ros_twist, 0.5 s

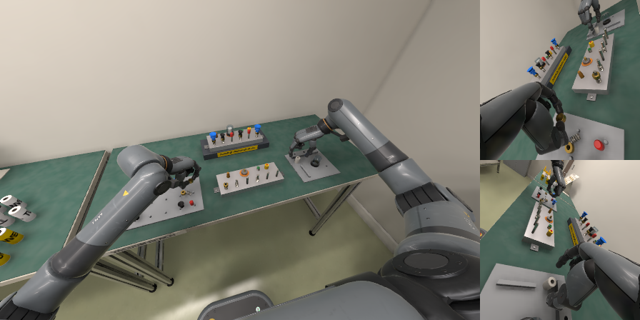R 573 -395 56, 1 3 -100, 37 93 3, 34, tips 17 12 124, 27 80 125, 6 44 75, -13 40 67. L 526 72 63, 2 -3 -100, -77 63 -3, 4, tips 17 -30 107, 25 -57 109, 6 -44 67, -13 -40 58. Base. Head -14 45. Camera 129 -19 534, 69 -17 -71, -24 -97 0

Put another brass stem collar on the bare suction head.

right_twist: {linear: {x: 0.000, y: 0.000, z: 0.000}, angular: {x: 0.00, y: 0.00, z: 0.00}}
right_gripper: {position: 0.034}
right_thumb: {thumb_x: 0.000, thumb_y: 0.000, thumb_z: 0.000}
right_index: {index_x: 0.000, index_y: 0.000, index_z: 0.000}
right_middle: {middle_x: 0.000, middle_y: 0.000, middle_z: 0.000}
right_ring: {ring_x: 0.000, ring_y: 0.000, ring_z: 0.000}
left_twist: {linear: {x: -0.046, y: -0.231, z: 0.028}, angular: {x: -0.01, y: -0.01, z: 0.05}}
left_gripper: {position: 0.000}
left_thumb: {thumb_x: 0.000, thumb_y: 0.000, thumb_z: 0.000}
left_index: {index_x: 0.000, index_y: 0.000, index_z: 0.000}
left_middle: {middle_x: 0.000, middle_y: -0.002, middle_z: -0.005}
left_ring: {ring_x: 0.000, ring_y: -0.006, ring_z: -0.004}
cmd_vel: {linear: {x: 0.000, y: 0.000}, angular: {z: 0.000}}
head: {pan: 0.00, tilt: 0.00}
